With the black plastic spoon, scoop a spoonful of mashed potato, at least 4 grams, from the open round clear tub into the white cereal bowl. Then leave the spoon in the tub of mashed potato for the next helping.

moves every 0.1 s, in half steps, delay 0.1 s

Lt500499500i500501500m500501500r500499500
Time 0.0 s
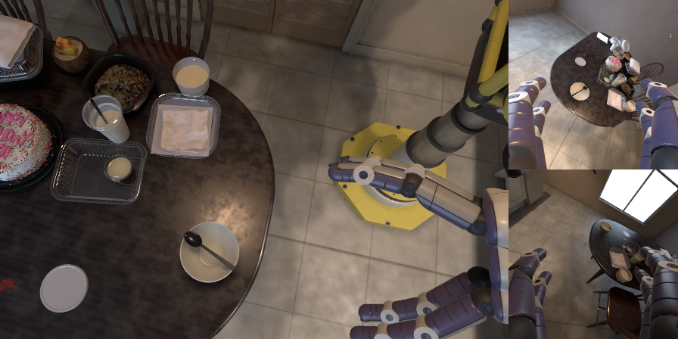C571 R568645437471550419410458506202t529383735i529616735m471616735r471384735e644695558 L543621263415553508482457589202t529617735i529383734m471383734r471617734e663657186

L496502501500502500500t500488500i500512500m500512500r500488500
L487504500497506499500i500512500m500512500r500488500
L477510500495510498500t500490500i500511500m500511500r500489500
L464516500492516496500t500494500i500511500m500511500r500489500
L456520501490518497500t500495500i500511500m500511500r500489500
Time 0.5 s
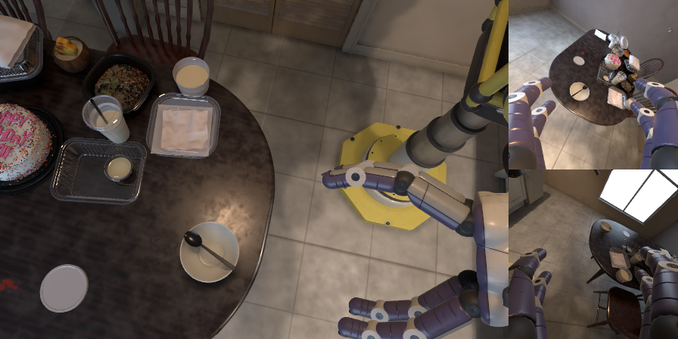C571 R569645437471550419410457506202t529383735i529616735m471616735r471384735e644695558 L539623264417555512488461591179t529603735i529398735m471398735r471602735e662658186

L451524501490520497500t500494500i500511500m500511500r500489500
L451528501489520498500t500493500i500511500m500511500r500489500
L451530501489520498500t500492500i500511500m500511500r500489500
L453534500489520500500t500492500i500511500m500511500r500489500e487506498
L453536500489520500500t500492500i500511500m500511500r500489500e489508498
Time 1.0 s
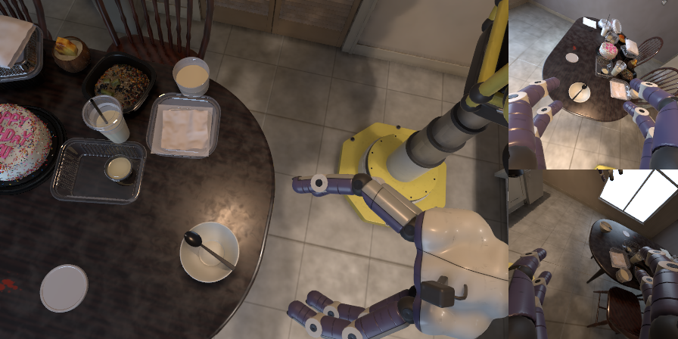C571 R568645437470550419410457507202t529383735i529616735m471616735r471384735e643695558 L526631264423559522505471595149t529591735i529416735m471416735r471584735e657658186

L455542499489520500500t500491500i500512500m500512500r500488500e491506499
L457544499489518500500t500491500i500512500m500512500r500488500e495502498
L461546497492516501500t500491500i500512500m500512500r500488500e499504498
L463548498492516501500t500491500i500512500m500512500r500488500e502504499
Re500502500 L463550498492514501500t500490500i500512500m500512500r500488500e500506500
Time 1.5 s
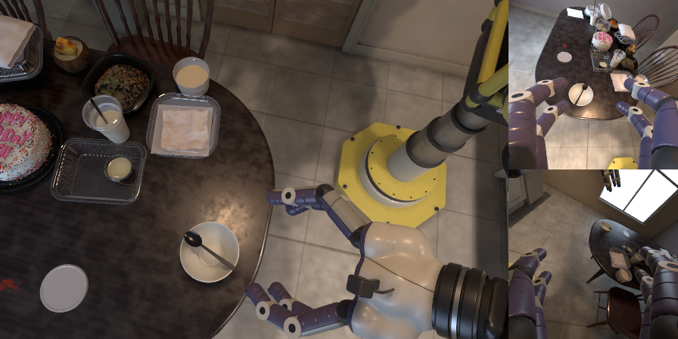C571 R568645437471550419410457506202t529383735i529616735m471616735r471384735e643696558 L515643265428563530523480595117t529577735i529434735m471434735r471566735e655659186

Re502500499 L463550498492514503500t500490500i500512500m500512500r500488500e500506500
L468552499492514503500t500490500i500512500m500512500r500488500e503502501
L469554496492514501500t500489500i500512500m500512500r500488500e500502500
L470554498492512501500t500488500i500512500m500512500r500488500e497502499
Re497502499 L470554498492512503500t500488500i500512500m500512500r500488500e498504501
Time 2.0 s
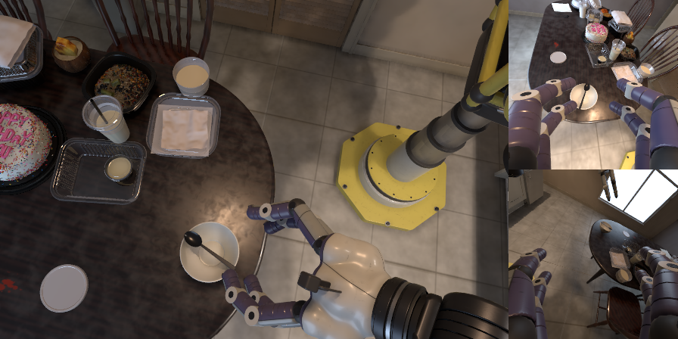C571 R568645437470550419410457507202t529383735i529616735m471616735r471384735e643696558 L506657265432565536536487592082t529560735i529452735m471452735r471548735e654659186

L470556498492512503500t500488500i500513500m500513500r500487500e500502500
L471552498492512503500t500487500i500513500m500513500r500487500e497498499
Re499502498 L474556499492512503500t500487500i500513500m500513500r500487500e494502500
L471558498492512503500t500487500i500506500m500506500r500494500e490508502
L471554498494510502500t500487500i500506500m500506500r500494500
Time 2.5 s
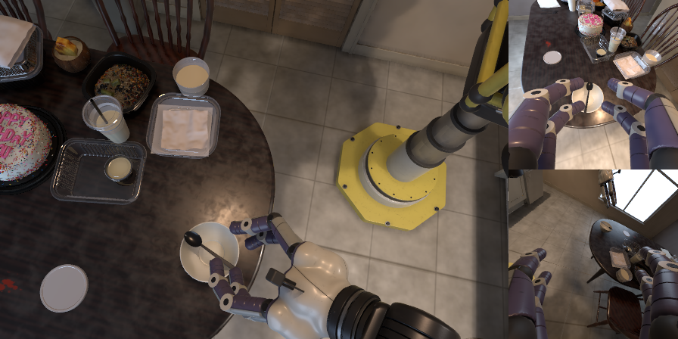C571 R568645437471550419410457507202t529383735i529616735m471616735r471384735e643696558 L498671264436566539547494588044t529540735i529470735m471470735r471530735e652660186

L473558497492510503500t500487500i500504500m500504500r500496500
L471556498492510503500t500496499i500507498m500507498r500493498
L476554498494510502500t500489495i500520493m500520493r500480493
L480550499496508501500t500495498i500506498m500506498r500494498
L484546502496504501500t500489497i500511496m500511496r500489496
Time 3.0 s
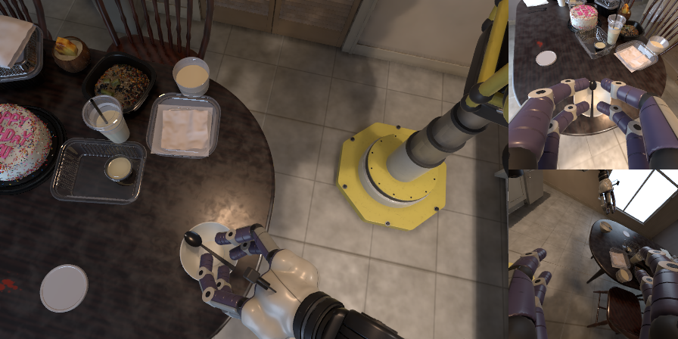C571 R568645437471550419410458506202t529383735i529616735m471616735r471384735e643696558 L491686264439567542556499583012t529523732i529486731m471486731r471514730e649660186

L489542504t500502503i500489504m500489504r500511504e498502501
L490538508e497504499
Re501498504 L492536507i500489504e500502500
L493538505500500500500
L493522505t500501500
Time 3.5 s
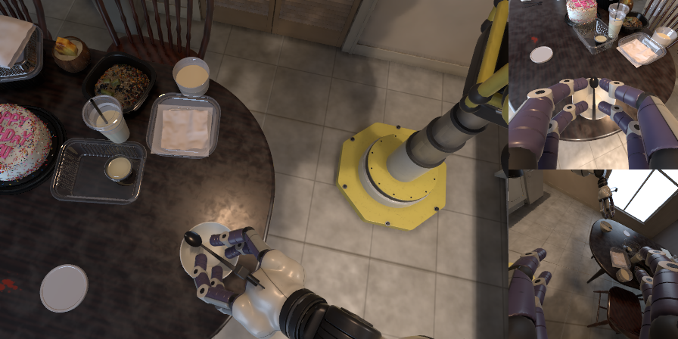C571 R568644437471550419410457507202t529383735i529616735m471616735r471384735e643695558 L488696266439567542557500582025t529525734i529475735m471475734r471525734e647660186

L499522503
L497514503
hold
hold
hold
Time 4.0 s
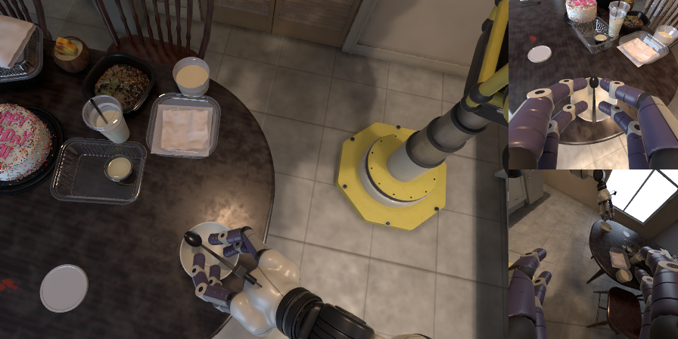C571 R568645437471550419410458506202t529383735i529616735m471616735r471384735e644695558 L488699266439567542557500582025t529526734i529475735m471475734r471525734e647660186

L500502500t500499500i500501500m500501500r500499500
L501510502t500498499i500504499m500503499r500497499
L499524503t500491497i500513496m500513496r500487496
L498538505t500497499i500505498m500504498r500496498
L498546507t500492498i500512496m500512496r500488496
L500542506t500502501i500499501m500498501r500502501e502502499
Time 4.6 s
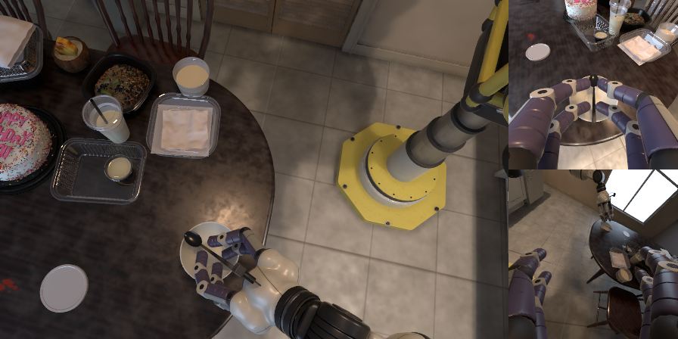C571 R568645437471550419410458506202t529383735i529616735m471616735r471384735e644695558 L488705267439567542557500582011t529520733i529483732m471483732r471517732e647659186

L499530503t500497499i500506499m500506499r500494499e501506502
L500522500t500505503i500491504m500491504r500509504e500504500
L500510500t500504502i500492503e502498499
Re500502500 L502510499t500504502e500502500
hold
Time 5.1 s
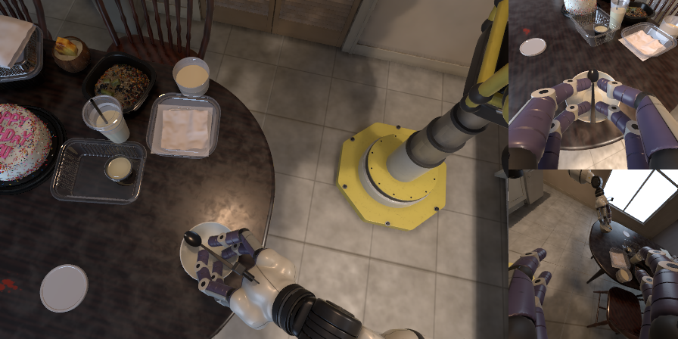C571 R569645437471550419410458506202t529383735i529616735m471616735r471384735e643696558 L488711268439567542557500582017t529522734i529479734m471479734r471521734e648660186

hold
hold
Lt500495500i500505500m500505500r500495500
L499500498
Lt500495500i500506500m500505500r500495500
